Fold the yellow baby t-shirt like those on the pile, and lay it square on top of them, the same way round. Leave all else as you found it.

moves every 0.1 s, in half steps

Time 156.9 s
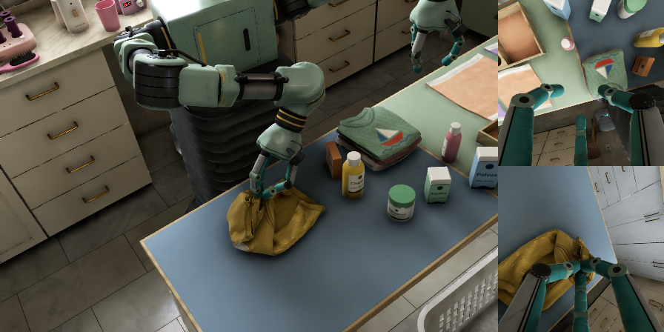C544 R484689423454576454412468535001t500491643i507503642m492504643e446620435 L581659485500600500430500428060t500538647i533481647m467481647e594616552

R518510521484500516500
R517512520484500516500i479490485
R517514520484500516500e568502538
R517516520484500516500t500516491e569502542
R517516520484500516500
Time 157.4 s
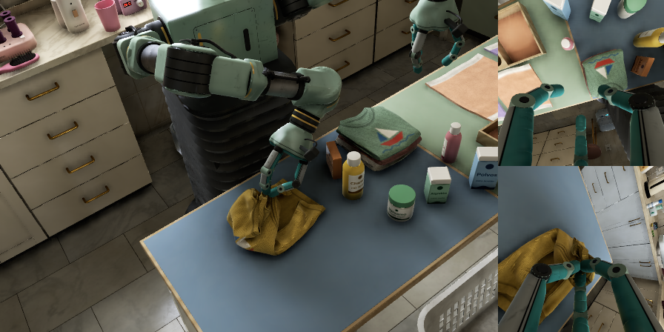C544 R487691427445565447416462540001t500491643i507502643m492503643e459620442 L581659485500600500430500428060t500538647i533481647m467481647e594616552

R515518520486500515500
R515520518486500515500t500516490
R514522516486500515500i479489484m523488483
R514522516484500516500
R514522516484500516500
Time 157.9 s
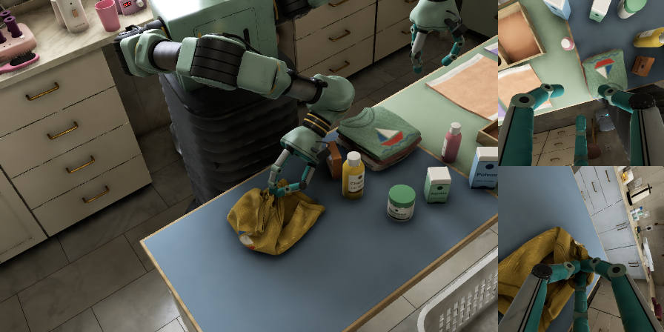C544 R491695430439553441421457544000t500492643i507502643m492504643e471624450 L581659485500600500430500428060t500538647i533481647m467481647e594616552

R511522515485500513500
R509520514487500513500
R505516509491500509500
R504510507492500507500
hold
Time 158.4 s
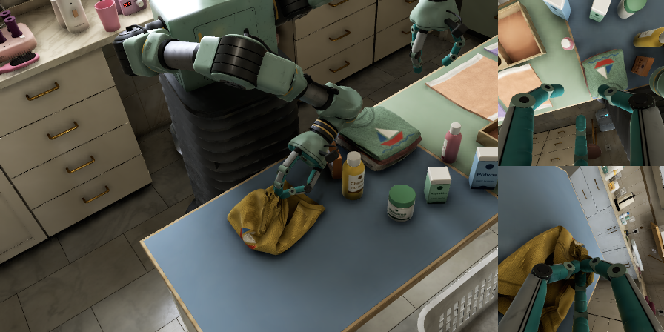C544 R493699432435542437425454548000t500492643i507502643m492504643e479629456 L581659485500600500430500428060t500538647i533481647m467481647e594616552

R499502503
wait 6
R496498501
hold
hold
R499500503
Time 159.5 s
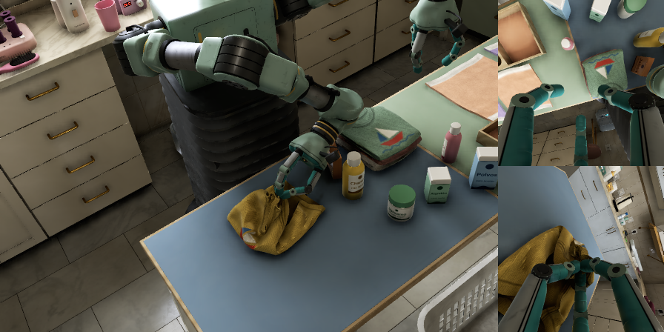C544 R493700432434541436425454548000t500492643i507502643m492504643e480629457 L581659485500600500430500428060t500538647i533481647m467481647e594616552

R499502504502500499500
R504506507503500497500
R508508510
R508510512504500494500
R509510514
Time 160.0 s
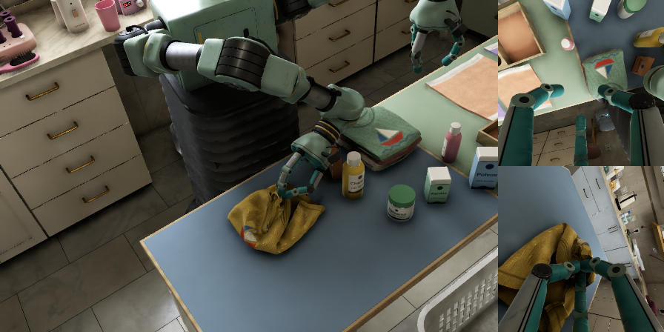C544 R495702434435543437424455547000t500492643i507502643m492504643e480631457 L581659485500600500430500428060t500538647i533481647m467481647e594616552

R509510514504500494500
R511510513504500494500
R511512513
R510512511505500496500
R508510510503500497500
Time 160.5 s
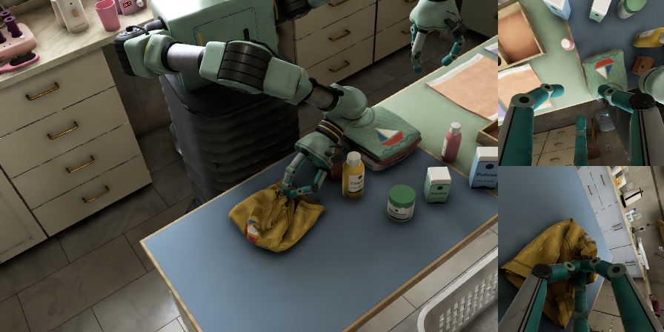C544 R497704436436547439423456546000t500492643i507502643m492504643e481633457 L581659485500600500430500428060t500538647i533481647m467481647e594616552

R505506509503500497500
hold
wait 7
Rt500512493i483492488m519490487
Rt500498499i498501498m503499497
Rt500483502i514510503m487509502
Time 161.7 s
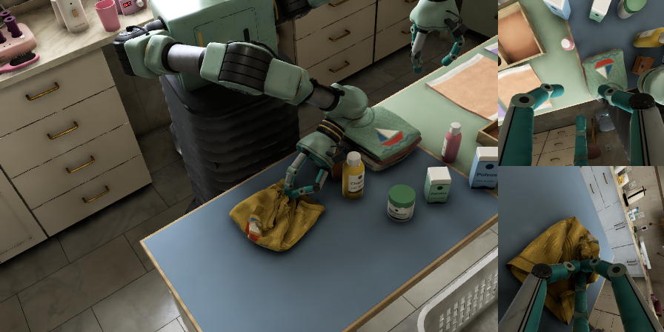C544 R498705437437548439423456545002t500491644i508502643m492504643e481633457 L581659485500600500430500428060t500538647i533481647m467481647e594616552

Rt500479503i519513504m482512503
Rt500481503i519513504m481512504
Rt500492501i510506502m490506502
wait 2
R499496503
R499492503
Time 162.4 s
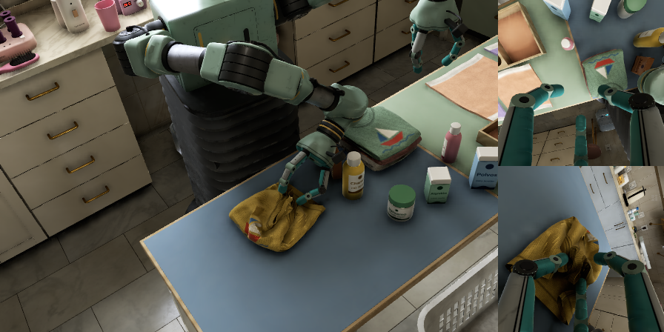C544 R498705437437548439423456545046t500469646i527515647m473516647e481633457 L581659485500600500430500428060t500538647i533481647m467481647e594616552

R502488506
R504482507
R505476509
R506470511
R504464511
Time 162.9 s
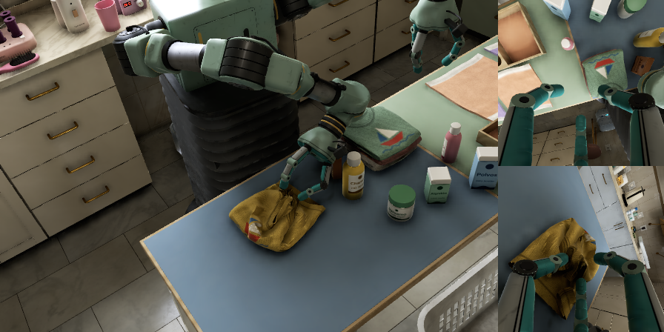C544 R499702438437548439423456546046t500469646i527515647m473516647e482631459 L581659485500600500430500428060t500538647i533481647m467481647e594616552

R503460509
R498454507501500497500
R494452502503502495500
R487446498505504490500e470464480
R482444496508508485500
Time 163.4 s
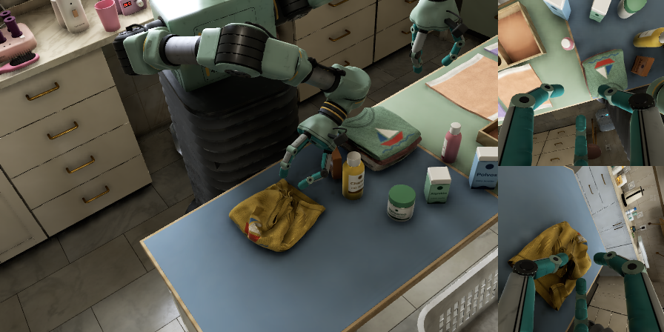C544 R500694439438550440422457545046t500469646i527515647m473516647e480624459 L581659485500600500430500428060t500538647i533481647m467481647e594616552

R476444491511510482500
R472446491512510479500
R470452491512510479500
R470460491512510479500
R467466490512510479500
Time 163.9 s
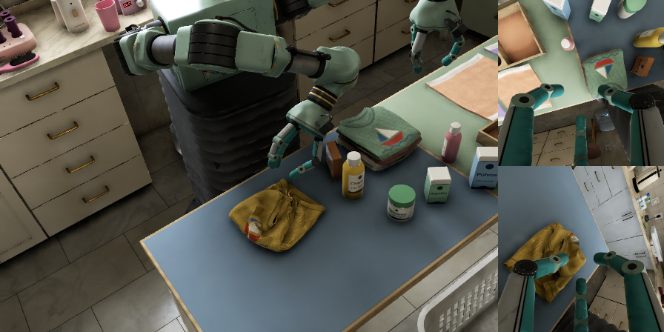C544 R495684438442563449419465547046t500469646i527515647m473516647e468616451 L581659485500600500430500428060t500538647i533481647m467481647e594616552

R464472487512512479500
R458474487512512479500
R453476484512512479500
R450478483511510477500
R447480482511510477500
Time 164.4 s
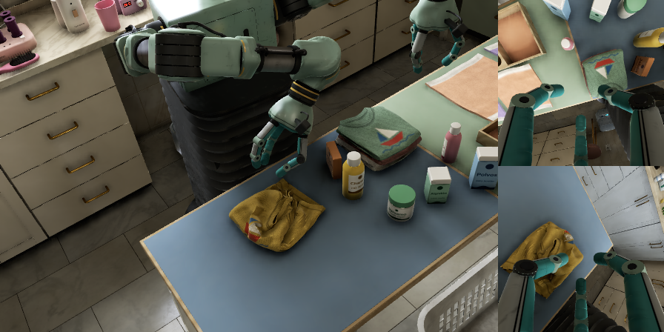C544 R487680435449575459419472551046t500469646i527515647m473516647e453613442 L581659485500600500430500428060t500538647i533481647m467481647e594616552

R446482482513510477500
R442482484514510478500
R440484484514510478500
R440486484512510479500
R442488484512510479500
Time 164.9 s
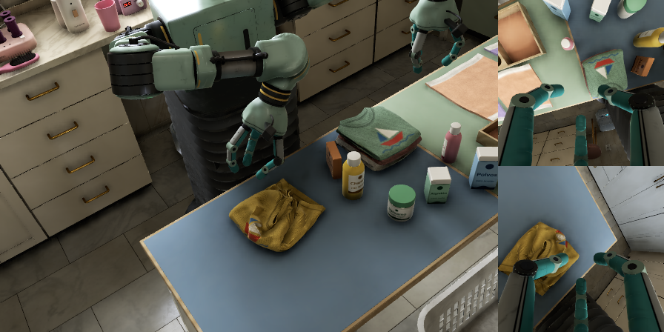C544 R477677431459586469418480554046t500469646i527515647m473516647e434613433 L581659485500600500430500428060t500538647i533481647m467481647e594616552

R442490486512512479500e408526472
R445492487512512479500
R446494489512510479500
R447496492512510479500
R446498497512510479500
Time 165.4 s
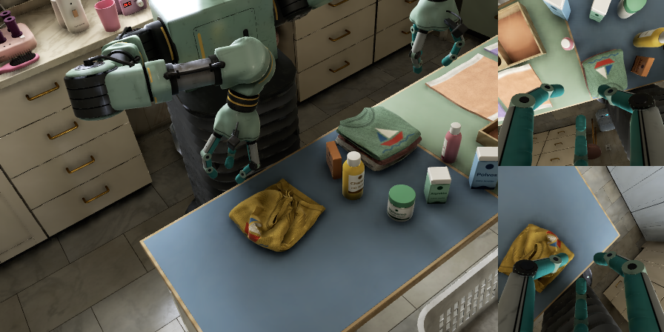C544 R467676429470593479420487559046t500469646i527515647m473516647e415618428 L581659485500600500430500428060t500538647i533481647m467481647e594616552

R447498499512510479500
R446498501512510479500
R445500506512510479500
R446502508512510479500
R446502510512510479500
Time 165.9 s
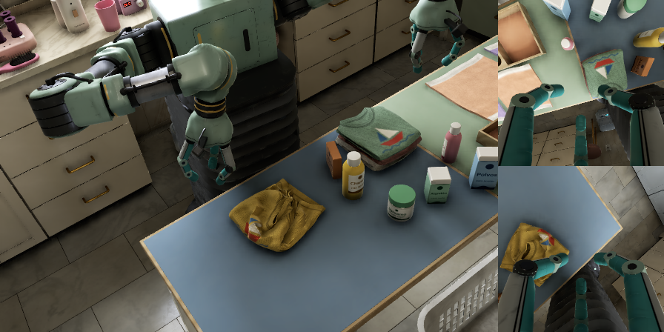C544 R457676429483598489423494564046t500469646i527515647m473516647e397625427 L581659485500600500430500428060t500538647i533481647m467481647e594616552

R449504511512510479500
R451504512511510482500
R456506513509508484500
R462504513508506487500
R468504511506506487500
